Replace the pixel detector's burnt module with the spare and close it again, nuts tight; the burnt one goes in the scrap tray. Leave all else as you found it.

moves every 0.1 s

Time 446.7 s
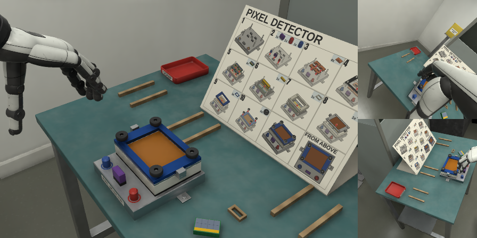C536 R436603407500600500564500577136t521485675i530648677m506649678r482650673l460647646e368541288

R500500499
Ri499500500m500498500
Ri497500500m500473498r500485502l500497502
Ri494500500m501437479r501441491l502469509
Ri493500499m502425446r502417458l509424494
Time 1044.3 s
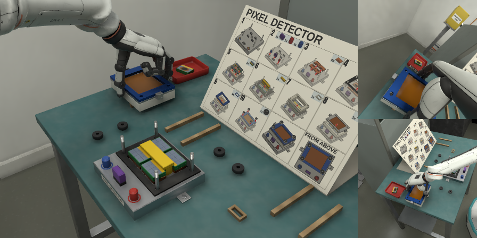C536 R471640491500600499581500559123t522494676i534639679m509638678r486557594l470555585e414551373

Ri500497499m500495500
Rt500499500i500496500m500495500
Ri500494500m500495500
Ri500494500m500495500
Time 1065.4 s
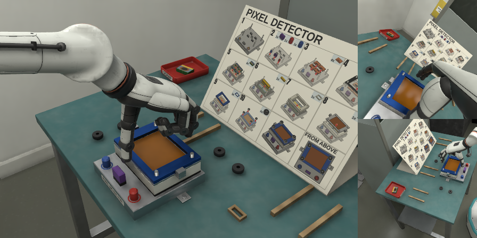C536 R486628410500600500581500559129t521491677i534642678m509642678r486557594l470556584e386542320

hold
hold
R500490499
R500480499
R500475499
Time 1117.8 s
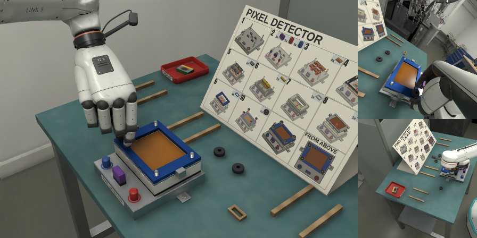C536 R467628417499600500553500415021t521537677i521597678m509561603r486557591l469556582e408542351

R499499499500453499500m500501503r500500503l500500503
R499498498501451499500
R499498498501450500500l501500502
R499498499501451500500
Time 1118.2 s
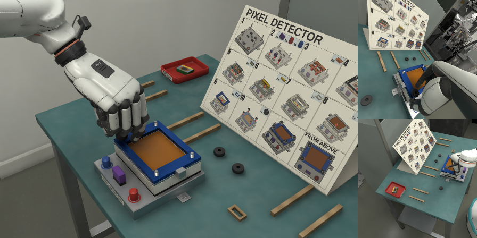C536 R467628417499600499594501465021t521536677i521597678m509562605r486557593l470556584e399540330

R500498499501453499500
R500498499502458499500
R500498499502463500500
R500498499502468500500
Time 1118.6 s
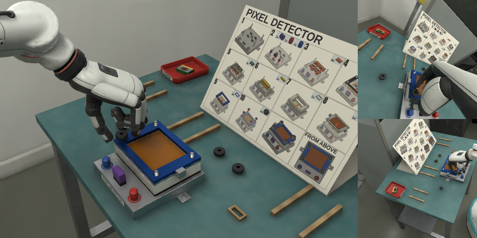C536 R467628417499600498596502529021t521536677i521597678m509562605r486557594l470556585e391542314

R500498499502473499500
R500498499502477499500
R500498499501478500500
R501499499501478500500
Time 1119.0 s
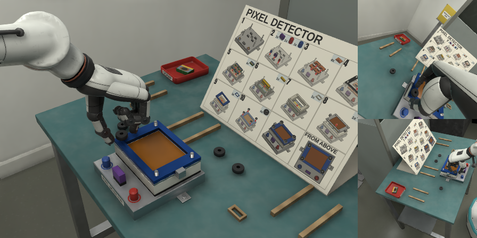C536 R466627417500600498575501566021t521536677i521597678m509562605r486557594l470556585e385544310

R501499499501478500500
R500499499501479501500
R500499499501480501500
R501500499501479501500
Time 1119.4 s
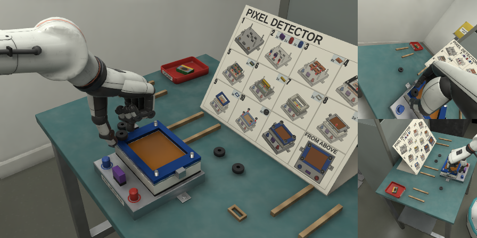C536 R466627417501600498550501587021t521536677i521597678m509562605r486557594l470556585e382544314

R501499499501478501500
R501499500501476501500
R500499500501475501500
R501500500501475501500
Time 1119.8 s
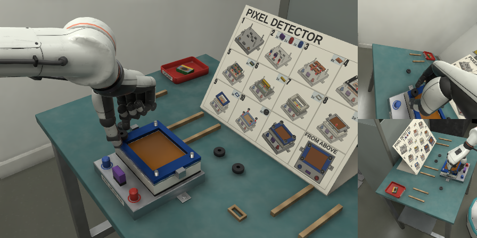C536 R466627417501600499515501599021t521536677i521597678m509562605r486557594l470556585e385542320

R501500500500472501500
R500500500500467501500
R500500500500466502500
R501499500500469502500
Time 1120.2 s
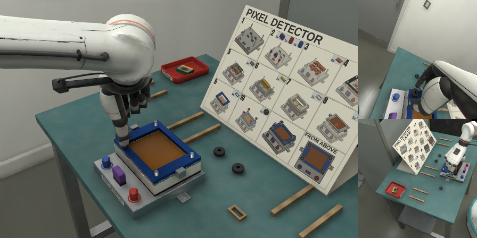C536 R466627417502600500467501594022t521536677i521597678m509562605r486557594l470556585e396540329

R501499500499473502500
R500500500499484502500
hold
hold
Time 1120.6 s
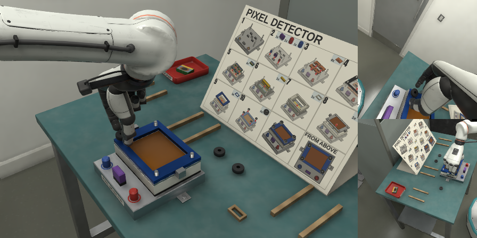C536 R466627417501600500449500586021t521536677i521597678m509562605r486557594l470556585e404540335

Rt500502500i500498500
R500499499500500500500t500505500i500495500
Ri500495500
Rt500504500i500495500
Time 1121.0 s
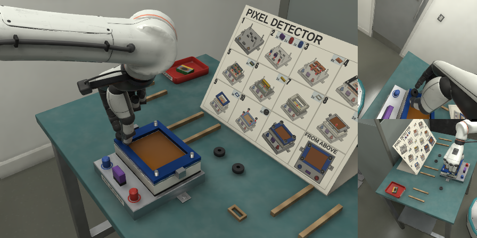C536 R466627417501600500449501586015t521541677i521593678m509562605r486557594l470556585e404540335

R500500500t500504500i500495500
Rt500504500i500495500
Rt500504500i501494500
Rt500502499i500497499
Rt501506498i501494498m500500497r500500497l500500497
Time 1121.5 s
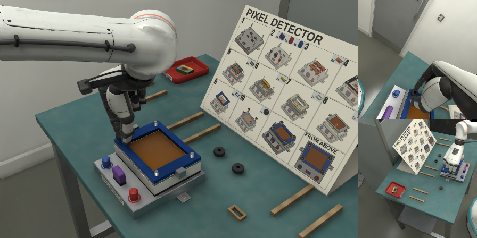C536 R466627417501600500449501586011t521543677i522589678m509562605r486557593l470556585e404540335

Rt501510497i502490497m500499495r500500496
R500499499500501500500m500500495r500500496l501500496
R499499499500506500500i501490497m500500495r500500496l501501496
R499500499500513500500m500500496r500500496
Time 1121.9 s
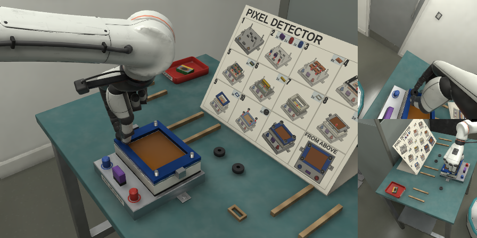C536 R466627417500600499453501588009t521544676i522588678m509562599r486557588l470556580e403540334

R499499498500521500500m500500496r500501496l500501497
R500499498500528499500m500500496r500501496l500501497
R500499499501531499500m500500496r500501496l500501497
R500499499501532499500m500500496r500501496l500501497
